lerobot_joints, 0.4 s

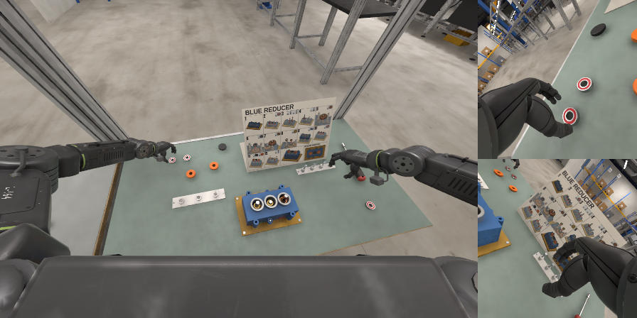R joints 62 91 -88 115 86 -29 -10, 419 -369 1042, 0 1 -100, 86 51 0, 49, tips 12 8 104, 20 70 106, 5 70 105, -8 33 55, -18 33 50. L joints 73 50 -118 68 93 -10 3, 578 341 901, 0 0 -100, -95 31 0, 48, tips 13 -9 105, 20 -69 105, 5 -69 105, -8 -34 55, -18 -33 50. Torso joints 891. Base. Head 0 56. Camera 124 -1 1550, 56 0 -83, 0 -100 0
{"right_j1.pos": 62.3, "right_j2.pos": 91.4, "right_j3.pos": -88.4, "right_j4.pos": 114.5, "right_j5.pos": 86.0, "right_j6.pos": -29.4, "right_j7.pos": -9.9, "right_grip.pos": 60, "right_thumb_x.pos": 12.2, "right_thumb_y.pos": 8.4, "right_thumb_z.pos": 104.4, "right_index_x.pos": 19.8, "right_index_y.pos": 69.5, "right_index_z.pos": 105.7, "right_middle_x.pos": 5.1, "right_middle_y.pos": 69.5, "right_middle_z.pos": 104.9, "right_ring_x.pos": -8.0, "right_ring_y.pos": 33.4, "right_ring_z.pos": 55.5, "right_little_x.pos": -18.2, "right_little_y.pos": 33.1, "right_little_z.pos": 49.9, "left_j1.pos": 72.9, "left_j2.pos": 49.6, "left_j3.pos": -118.5, "left_j4.pos": 67.9, "left_j5.pos": 93.0, "left_j6.pos": -10.4, "left_j7.pos": 3.2, "left_grip.pos": 59, "left_thumb_x.pos": 12.7, "left_thumb_y.pos": -8.7, "left_thumb_z.pos": 104.7, "left_index_x.pos": 19.7, "left_index_y.pos": -69.0, "left_index_z.pos": 105.2, "left_middle_x.pos": 5.3, "left_middle_y.pos": -69.5, "left_middle_z.pos": 105.3, "left_ring_x.pos": -8.5, "left_ring_y.pos": -34.1, "left_ring_z.pos": 55.4, "left_little_x.pos": -18.0, "left_little_y.pos": -32.5, "left_little_z.pos": 50.2, "t1.pos": 891.4, "forward.pos": 0.0, "left.pos": 0.0, "turn_left.pos": 0.0, "pan.pos": 0.0, "tilt.pos": 55.9}

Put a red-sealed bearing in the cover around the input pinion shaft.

{"right_j1.pos": 62.3, "right_j2.pos": 91.5, "right_j3.pos": -88.4, "right_j4.pos": 114.6, "right_j5.pos": 86.0, "right_j6.pos": -29.3, "right_j7.pos": -9.9, "right_grip.pos": 60, "right_thumb_x.pos": 12.1, "right_thumb_y.pos": 8.1, "right_thumb_z.pos": 104.4, "right_index_x.pos": 19.8, "right_index_y.pos": 69.3, "right_index_z.pos": 105.7, "right_middle_x.pos": 5.1, "right_middle_y.pos": 69.6, "right_middle_z.pos": 104.9, "right_ring_x.pos": -8.1, "right_ring_y.pos": 33.4, "right_ring_z.pos": 55.6, "right_little_x.pos": -18.0, "right_little_y.pos": 33.1, "right_little_z.pos": 49.4, "left_j1.pos": 66.7, "left_j2.pos": 47.0, "left_j3.pos": -114.5, "left_j4.pos": 62.3, "left_j5.pos": 97.1, "left_j6.pos": -8.7, "left_j7.pos": -3.4, "left_grip.pos": 60, "left_thumb_x.pos": 12.8, "left_thumb_y.pos": -8.6, "left_thumb_z.pos": 104.7, "left_index_x.pos": 20.2, "left_index_y.pos": -69.5, "left_index_z.pos": 105.2, "left_middle_x.pos": 5.3, "left_middle_y.pos": -70.1, "left_middle_z.pos": 105.1, "left_ring_x.pos": -8.5, "left_ring_y.pos": -34.1, "left_ring_z.pos": 55.4, "left_little_x.pos": -17.9, "left_little_y.pos": -32.5, "left_little_z.pos": 50.3, "t1.pos": 891.5, "forward.pos": 0.0, "left.pos": 0.0, "turn_left.pos": 0.0, "pan.pos": -0.1, "tilt.pos": 55.9}
